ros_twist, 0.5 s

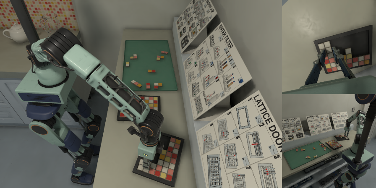R 527 -341 47, 0 0 -100, 27 96 0, 30. Base. Camera 515 -697 835, -4 69 -73, 100 7 1

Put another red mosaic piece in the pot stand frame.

twist: {linear: {x: -0.001, y: 0.051, z: 0.053}, angular: {x: 0.00, y: 0.00, z: -0.12}}
gripper: {position: 0.030}
cmd_vel: {linear: {x: 0.000, y: 0.000}, angular: {z: 0.000}}
